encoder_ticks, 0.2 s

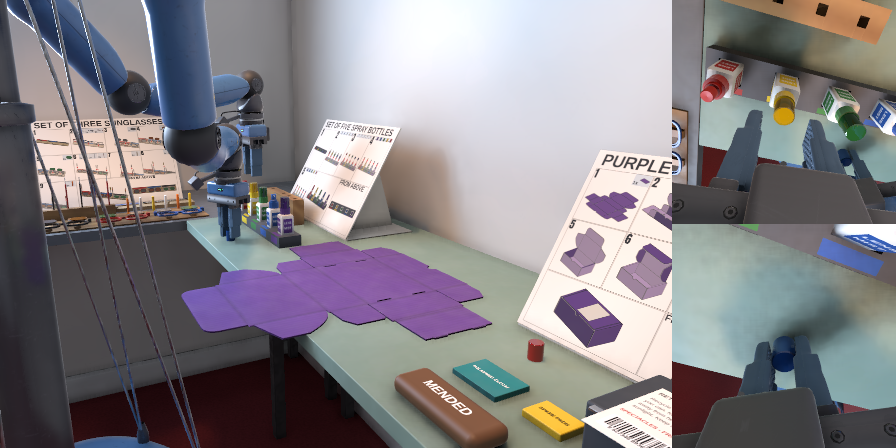R joints -28 7 84 0 -91 35, 430 -26 22, 0 0 -100, -11 -99 0, 20. L joints -20 34 65 0 -99 -12, 600 24 146, 0 0 -100, -53 -85 0, 38. Torso joints 709. Base. Camera -612 -866 366, 86 45 -24, 47 -89 -1
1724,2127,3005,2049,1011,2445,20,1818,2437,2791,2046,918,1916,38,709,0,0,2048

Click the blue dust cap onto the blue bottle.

1724,2125,3052,2049,967,2445,0,1817,2436,2792,2046,918,1916,38,709,0,0,2048
